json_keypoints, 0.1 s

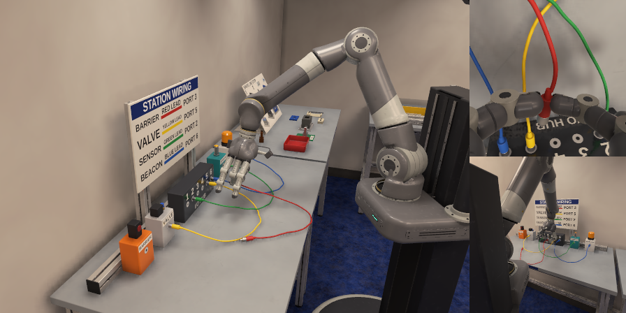R 569 -165 86, 21 14 -97, 43 87 22, 6, tips 0 -17 157, 30 94 176, 0 12 159, -30 94 176. Base. Camera 694 1021 699, -9 -92 -39, -100 10 1
{"arm": {"points": [543.5, -182.1, 202.5, 563.4, -176.0, 83.6, 574.5, -153.7, 89.3], "thumb": [0.0, -16.6, 157.0], "index": [30.3, 94.4, 175.8], "middle": [0.0, 12.2, 158.8], "ring": [-30.3, 94.2, 175.9]}, "base": [0.0, 0.0, 0.000]}

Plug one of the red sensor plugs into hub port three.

{"arm": {"points": [587.8, -157.3, 196.7, 608.9, -143.0, 79.0, 614.8, -124.5, 84.0], "thumb": [0.0, -1.8, 147.1], "index": [30.3, 94.5, 175.7], "middle": [0.0, -8.9, 146.6], "ring": [-30.3, 94.3, 175.8]}}
